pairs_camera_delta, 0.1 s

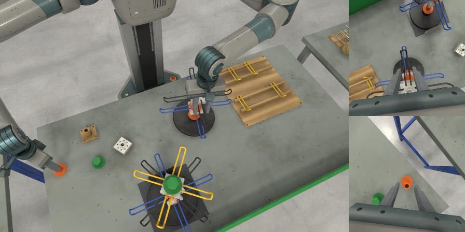R -484 193 876, -1 48 88, -88 -42 21, 52. L 105 -23 880, 0 53 85, -99 13 -8, 38. Base. Camera 944, 1 -47 -88

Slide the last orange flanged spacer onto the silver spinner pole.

R: position x=+0 y=+0 z=+1 | L: position x=+1 y=-1 z=-1 | base forward=+0 left=+0 turn_left=+0.0
